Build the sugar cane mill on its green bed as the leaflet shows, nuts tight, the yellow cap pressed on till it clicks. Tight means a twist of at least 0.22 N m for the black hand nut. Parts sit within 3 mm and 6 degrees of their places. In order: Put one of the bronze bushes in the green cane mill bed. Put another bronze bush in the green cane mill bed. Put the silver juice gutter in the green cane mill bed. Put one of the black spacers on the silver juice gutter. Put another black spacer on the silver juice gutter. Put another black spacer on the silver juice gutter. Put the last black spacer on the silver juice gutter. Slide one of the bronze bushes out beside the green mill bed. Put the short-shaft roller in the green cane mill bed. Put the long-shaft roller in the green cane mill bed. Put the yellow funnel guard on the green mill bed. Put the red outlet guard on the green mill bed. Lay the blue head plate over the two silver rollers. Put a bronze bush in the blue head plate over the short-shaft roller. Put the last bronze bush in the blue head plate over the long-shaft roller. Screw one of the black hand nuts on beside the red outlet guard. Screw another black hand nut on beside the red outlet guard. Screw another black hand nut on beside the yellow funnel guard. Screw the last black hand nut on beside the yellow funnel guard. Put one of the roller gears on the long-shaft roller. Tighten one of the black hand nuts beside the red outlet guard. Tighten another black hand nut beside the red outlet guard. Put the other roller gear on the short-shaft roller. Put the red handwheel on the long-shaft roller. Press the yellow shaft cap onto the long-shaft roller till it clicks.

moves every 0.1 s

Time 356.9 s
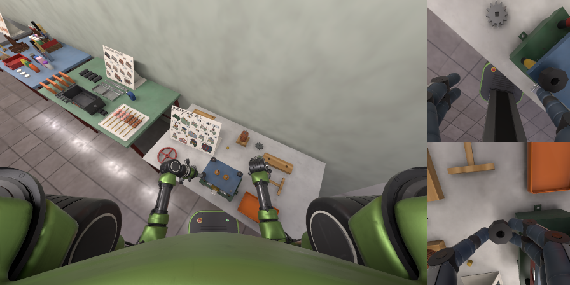C560 R566724329501600501449501414023t500480645i512522646m488520647e559654227 L471718311501600500599499513108t500564646i512438647m488438647e447654224 E500560

R470452473499497500500 L491499526
R463464467499496500500 L499499531
R458479462499495500500 L508499527t500505499
R454490459499495500500 L516500520t500508498
R453497456500495500500 L521499509t500510498
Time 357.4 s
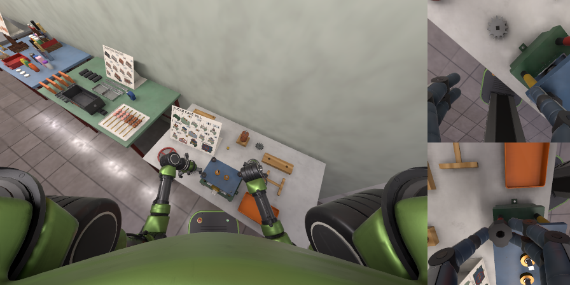C560 R551708314502600501454501411023t500480645i512522646m488520647e569651216 L469718321500600500599500513099t500555647i512438647m488438647e448655232 E500560

R452501454500495500500 L523499498t500511497
R452503453500495500500 L521499487t500510497
R454505455499495500500 L517500478t500508498
R462509464 L509500472t500505499
R473513475499497500500 L501500471
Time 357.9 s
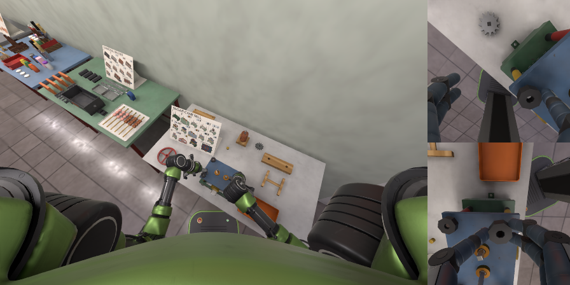C560 R532709297502600501460502408023t500480645i512522646m488520647e584648220 L476718317500600500599500514113t500569644i512438647m488438647e445655230 E500560

R485512486 L492500475t500498500
Rt500511497i500491498m500490497 L486500482t500497501
Rt500509497i500493498m500492497 L482500492t500496501
R499500499500500501500 L481500500t500496501
L482500511t500495501
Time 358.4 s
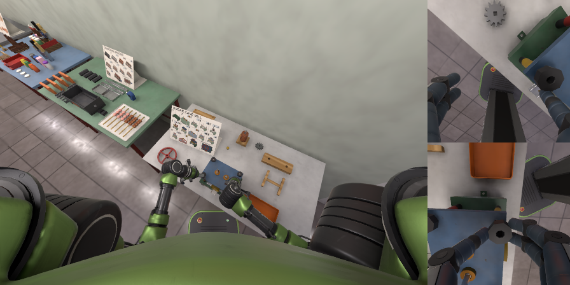C560 R528712294502600500461501408024t500480646i512522646m488520647e586649223 L471718311500600500599499513111t500566645i512438647m488438647e446653223 E500560

R500500500 L485500519t500495501
L491499526t500495501
L498499532t500497501
L507500530
L516500522t500507499
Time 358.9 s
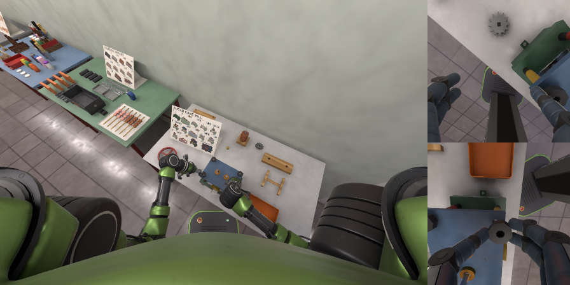C560 R529712294502600501461501408024t500480646i512522646m488520647e587649223 L468718319500600500599500512099t500554647i512438647m488438647e448655232 E500560

L521500510t500509499
L524499499t500511498
L521499487t500510498
L518499479t500509498
L515499480t500506498
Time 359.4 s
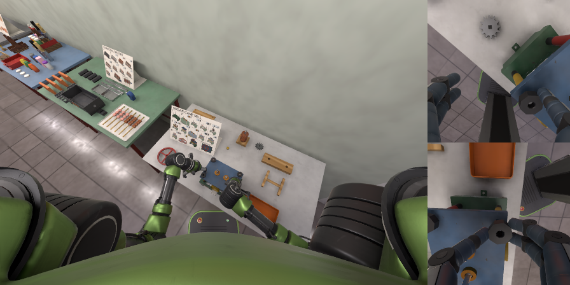C560 R528712293502600500461501408024t500480646i512522646m488520647e586649222 L475718319500600500599500514111t500566645i512438647m488438647e446655231 E500560

L513500486t500501499
L509500493t500498500
Lt500496501
Lt500496501
hold
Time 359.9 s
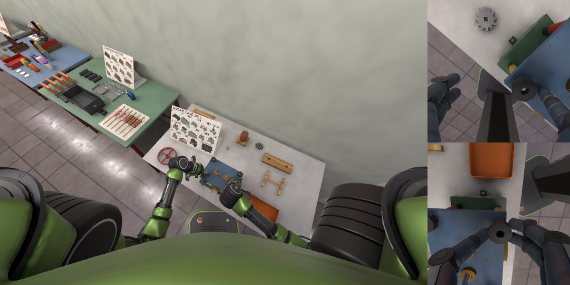C560 R528712294502600501461501408024t500480646i512522646m488520647e587649222 L479718316500600500599500513109t500565645i512438647m488438647e445655230 E500560

Lt500498501
hold
R500500500 L502499500500496500500t500491500i500508500m500508500
R500503503 L505499501500489500500t500488500i500511500m500512500
R500505505501500501500 L509500502500479500500t500489500i500511500m500512500
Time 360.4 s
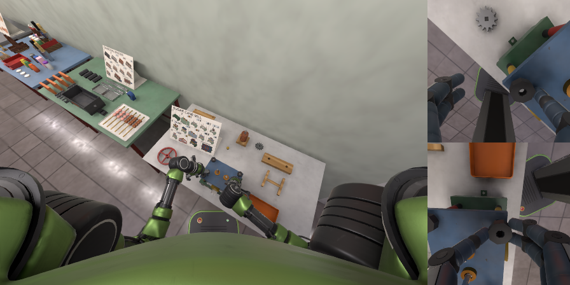C560 R528712294502600501461501408024t500480646i512522646m488520647e586649222 L480718317500600500598500519091t500555645i512446647m488447647e445655230 E500560

R500506504 L513500503500470500500t500488500i500511500m500512500
R500506502 L516500503500463500500t500502500i500511500m500512500
R500506500 L518500503500460500500i500512500m500512500
R500507499 L517500503501463500500i500512500m500512500
R500509499 L515499503501470499500t500498500i500499500m500499500
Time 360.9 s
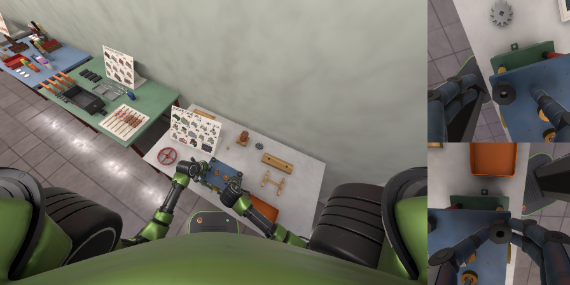C560 R528715295501600501461502408024t500480646i512522646m488520647e586649222 L486718318499600499577501564075t500555646i512462647m488463647e441654228 E500560

R500508500500504500500 L510499502501480499500t500490500i500500499m500501500
R500506500500511500500 L506499501501489499500t500493500i500505500m500504500
R500502500500520500500 Lt500488500i500505500m500505500
R500500499500530499500 Lt500488500i500505500m500505500
R501500499500534499500t500510497i500492498m500491498 Lt500488500i500503500m500502500
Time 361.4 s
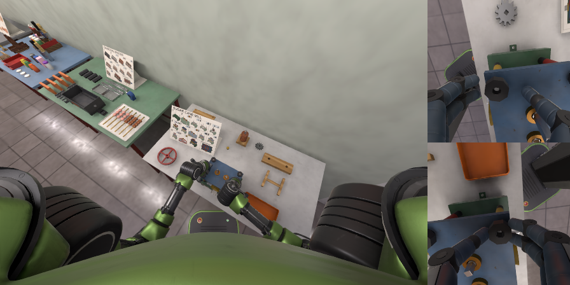C560 R528717295501600501441501419024t500480646i512522646m488520646e583650225 L488718319500600500568499574057t500539646i512465647m488466647e440654228 E500560

R501500499500534499500t500509497i500493498m500492498 Lt500497499i500506499m500505499
R501500499500526500500t500510497i500492498 Lt500498500i500502500m500501500
R500500499500516500500t500509497i500493498 Lt500496500i500503500m500503500
Lt500498500i500499500m500498500
Lt500499500i500499500
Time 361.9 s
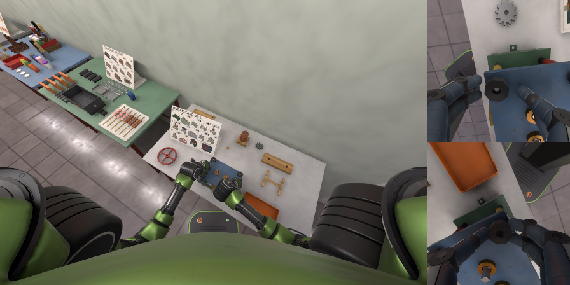C560 R529717295501600501421501439024t500480646i512522646m488520647e579652228 L488718319500600500568499574049t500534645i512468646m488468646e440654228 E500560

Lm500498500
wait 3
L499500499
L499500498
hold
hold
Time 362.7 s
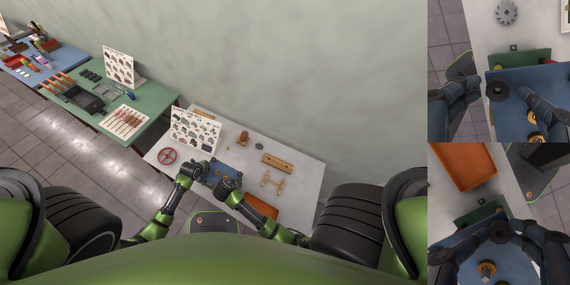C560 R529717295501600500421501439024t500480646i512522646m488520647e579652228 L488718319500600500568499574050t500534645i512467646m488467646e440654227 E500560

hold
Rt500507498i500494499m500494499 Lt500496500i500504500m500504500
R500499499t500502500i500498500m500498500 Lt500495500m500505500
Rt500499500i500501500m500501500 Lt500495500i500505500
R499499498t500498500i500502500m500502500 Lt500495500i500505500m500505500
R492499493t500497500i500503500m500503500 Lt500495500i500504500m500505500
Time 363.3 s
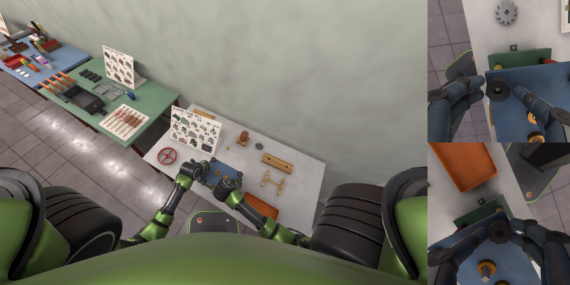C560 R528717295502600500421501439028t500477646i512523646m488522647e579652228 L488718319500600500568499574038t500528645i512473646m488473646e440654227 E500560

R484499487500500501500t500496500i500504500m500504500 Lt500495500i500504500m500505500
R478499482499500502500t500487499i500512500m500512500 Lt500495500i500504500m500505500
R475498479t500481498i500520500m500519500 Lt500495500i500504500m500505500
R481499474t500477496i500526500m500525499 Lt500495500i500499500m500505500
R488499471t500475496i500528500m500527500 L499499499500500500500t500495500m500505500
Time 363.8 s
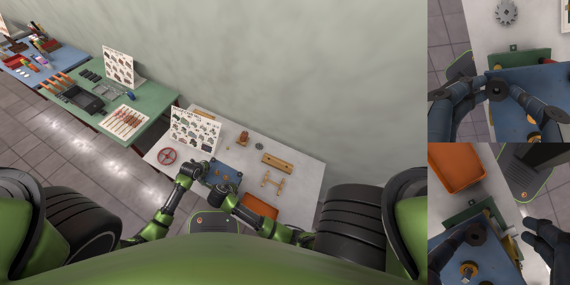C560 R521716288500600500421500439087t500441644i512546647m488543647e579652232 L488718318500600500568500574027t500521646i512475647m488479647e440654227 E500560

R492499470t500480497i500521500m500523500 Lt500495500m500499500
R491499474t500487498i500512499 Lt500488495i500510497m500509497
R487500481t500494499m500506499 Lt500479490i500518495m500517494
R482500490t500506503m500502499 L500500499500502500500t500473486i500522493m500522492
R478500500t500511504 L499500499500512500500t500471485i500523492m500522491
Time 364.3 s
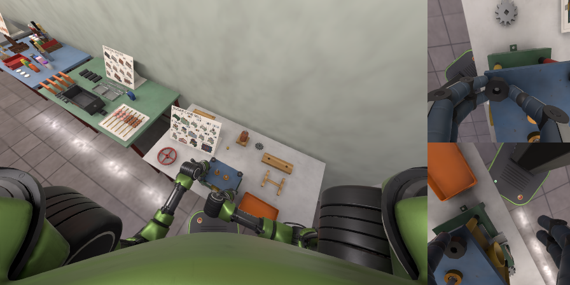C560 R517716280500600500420500440121t500424641i512562646m488562647e582652235 L488718319500600500568500573022t500519645i512477646m488481646e440654228 E500560

R477500508500500500500t500514505 L499499499500525500500t500471484i500524491m500523490
R476499517t500516505 L499499499500534500500
R478499526t500515504 L499499499500539499500t500470483i500526490m500523489
R482499532t500516504 L499499500499540499500m500523490
R486500536t500516503 L499499500499541498500
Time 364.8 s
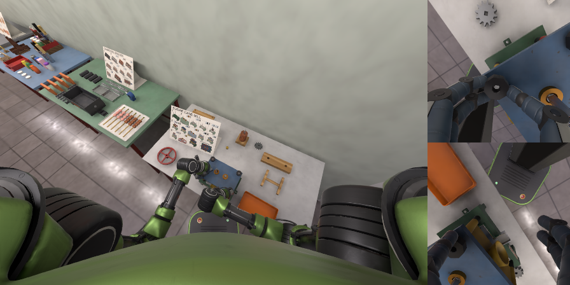C560 R514716284504600499414503448111t500434645i512562646m488562646e573654241 L486718321499600501594501534021t500517644i512476646m488483645e441655234 E500560

R492500534t500515503 L499500502498541499500
R496501504499500500500 L497502505499492500500 B500500500
L497502506t500472485i500529489m500521491
R492502499499496500500t500504501
Rt500501501 L497501504501492499500
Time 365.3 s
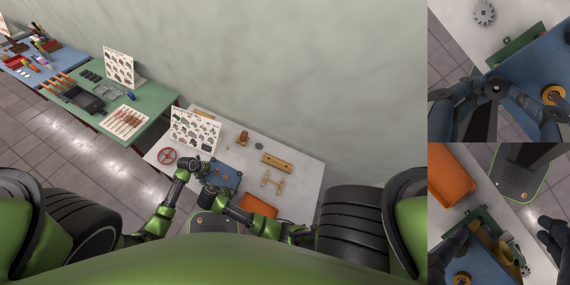C560 R515717283506600498412504453097t500447647i512562646m488562646e573655239 L488718319499600499594501534020t500518644i512477646m488483645e443655233 E500560

Rt500497500 Lt500471484i500526490m500522490
Rt500494499
R499500502500495501500t500492498 L497501505501501500500
R498500497500492503500t500490498 L497501505501507500500
R498500492501488504500t500488498 L497501505501513500500
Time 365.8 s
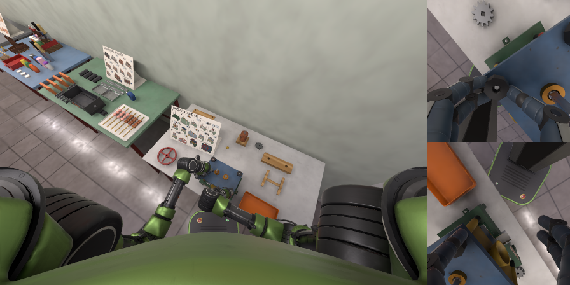C560 R515717282504600498415503447101t500444647i512562646m488562646e575654239 L488718319499600500595501531020t500518644i512477646m488484645e443655233 E500560

R498500488501485505500t500488498 L497501505500518500500
R498501488501486505500t500490498 L497501505500521500500
R499501491501490504500t500493498 L497501505501523500500
R502501496 L497501506501523499500
R509500502t500502500 L497500506501524499500
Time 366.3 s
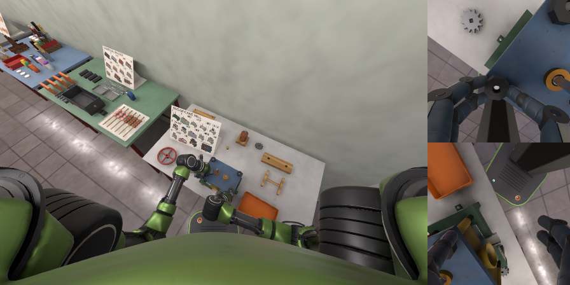C560 R515717278499600500424499436113t500432644i512562646m488562646e582653238 L487718319499600501600501502020t500518644i512477646m488484645e444655236 E500560

R516500507t500504501 L497500506500524499500
R520500513t500504501 L498500507501524500500
R519500518 L498500507501523500500
R514500523 L498500507501523500500
R508500526t500501500 L498500508501523499500
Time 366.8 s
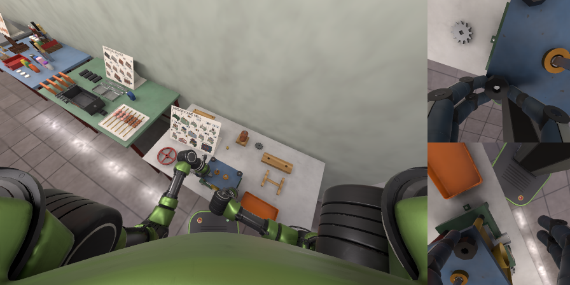C560 R522717283498600500424499435109t500436645i512562646m488562646e585651233 L487718319500600501596501473020t500518644i512477646m488484645e446656241 E500560

R500500527 L499500508500524499500
R495500525 L499500508500523500500
R494500518 L499500508501521500500
L500500508501517500500
L500500508
